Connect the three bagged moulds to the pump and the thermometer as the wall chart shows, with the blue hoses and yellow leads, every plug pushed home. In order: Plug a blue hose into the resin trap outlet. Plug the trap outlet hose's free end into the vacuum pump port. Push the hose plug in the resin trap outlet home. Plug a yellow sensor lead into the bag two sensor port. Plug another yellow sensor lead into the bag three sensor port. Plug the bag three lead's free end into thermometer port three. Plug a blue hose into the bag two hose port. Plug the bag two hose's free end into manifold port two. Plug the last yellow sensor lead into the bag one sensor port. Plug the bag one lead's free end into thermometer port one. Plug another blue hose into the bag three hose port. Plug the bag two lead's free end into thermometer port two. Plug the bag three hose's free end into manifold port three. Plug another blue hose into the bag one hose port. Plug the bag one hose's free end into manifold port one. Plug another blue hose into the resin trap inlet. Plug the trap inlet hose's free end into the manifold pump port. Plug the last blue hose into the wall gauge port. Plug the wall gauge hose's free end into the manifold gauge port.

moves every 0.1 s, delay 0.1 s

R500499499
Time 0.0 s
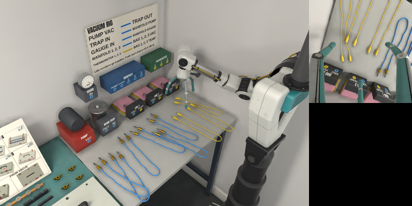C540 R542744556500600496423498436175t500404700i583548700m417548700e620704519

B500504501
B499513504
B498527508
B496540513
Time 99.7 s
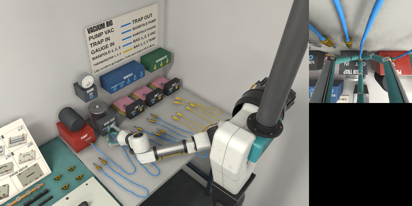C540 R442764497437548561423455456010t500488697i509506698m491505697e575720452

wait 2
R499500501t500521492i471482485m528484486
R497501503t500524490i468480482m531482483
Rm531482484
R497500503
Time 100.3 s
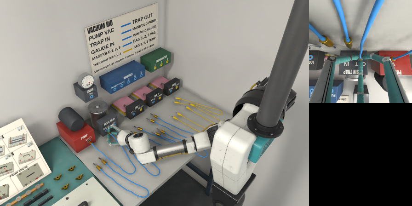C540 R442764498437547561423455456010t500488697i510506698m492505697e575720452

Rm530482485
hold
hold
R497500504
R495501506
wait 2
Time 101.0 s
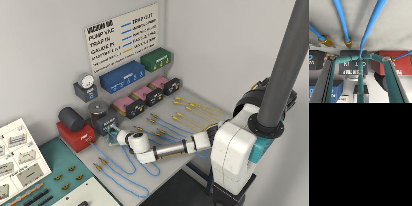C540 R441764498437547561423455456009t500488697i510505698m492505696e574720452

hold
R495501507
R493501508
hold
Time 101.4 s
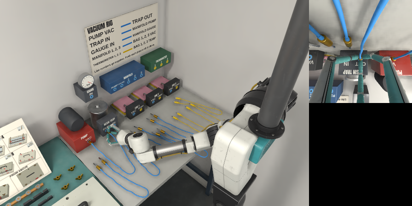C540 R441764498437547561423455456009t500488697i510505698m492505696e574720452

Ri466481481m529483485
hold
hold
R496501505
R495501506
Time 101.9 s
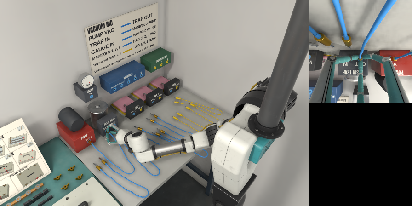C540 R440764499437547561423455456009t500488697i510506698m492505696e573719453

R495501506
hold
hold
R497501504
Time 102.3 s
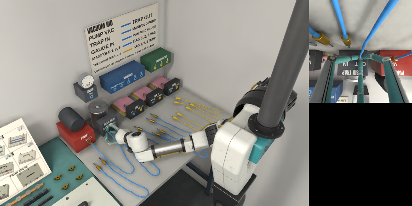C540 R440764500437547561423455456009t500488697i510506698m492505696e572719453

hold
hold
R496501506
R495501507i467480481m528483486
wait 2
Ri467482483m530483485
hold
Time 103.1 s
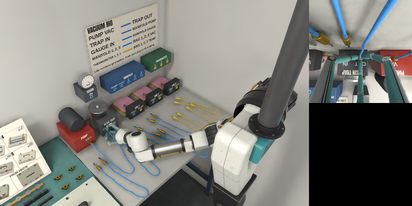C540 R439763500437547561423455456009t500487697i510505698m492505696e572719453

hold
R497501504
R499501502
R501501500
R502500498
R502500498
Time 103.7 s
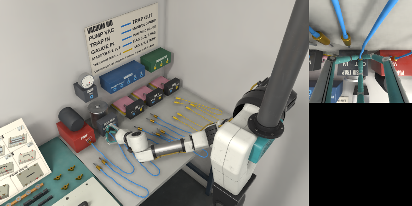C540 R440764500437547561423455456009t500488697i510506698m492505696e572719453

hold
Ri468480482m531481483
R501500498
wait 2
R502500497
R504500496
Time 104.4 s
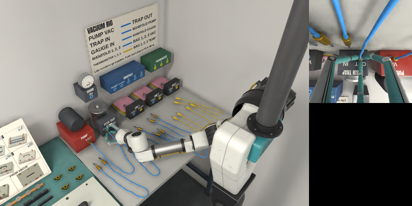C540 R440764500437547561423455456010t500488697i510506698m492505697e573719453

hold
hold
hold
R502500497
R501500498t500518493i476484488m524486488
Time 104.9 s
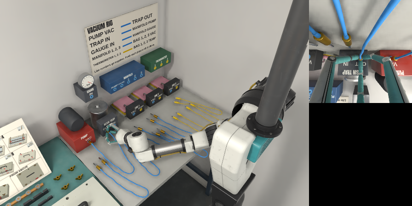C540 R440764500437547561423455456009t500488697i509506698m492505697e573719453

Rt500506498i491494497m509495497
Rt500499500i501500500m499500500
Rt500499500i501501500m499501500
Rt500498500i501500500m499501500
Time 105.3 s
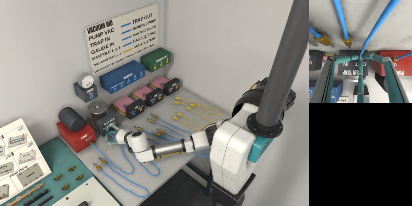C540 R440764499437548561423455456013t500487697i511508699m490507697e573719453

Rm499500500
hold
Rt500501500i501500499
hold
Rm501499499
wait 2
R503490495499499499500
R506481491
R510475488498499498500
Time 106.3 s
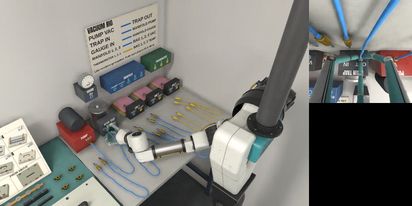C540 R440764499437548561422455456015t500486697i513508698m489507697e574719453

R514475487498500498500i499500500
R520479492498500497500t500497501i503501501m497502502
R525482498498500497500t500496501i504502501m495502502e523500511
R533485506498500498500t500496501m495502502e531498516
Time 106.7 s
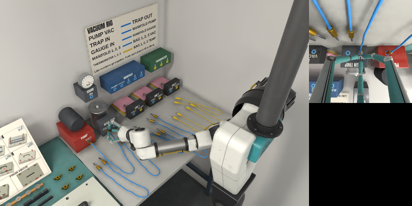C540 R444756496438551559422455456016t500485698i513508698m488507697e578720454

R540488513498500498500t500497501i502501501
R547490519498500498500m498501501
R551490524498500498500
R554492528498500497500
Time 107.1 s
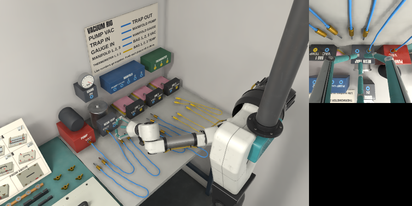C540 R457752499439554558421456457026t500481699i517510699m484509699e589719459

R556492531498499497500
R556494532498499497500e555480526
R556494532498499498500e555476526
R554495530498500498500
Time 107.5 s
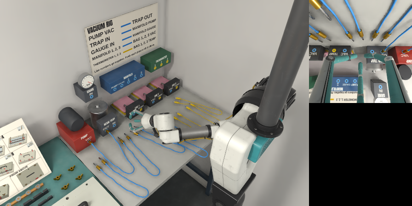C540 R475750509440557556420458458026t500481699i517510700m483510699e607715466

R553496529498500498500
R551497527498500498500
R551498527498500498500
R553499527498500498500
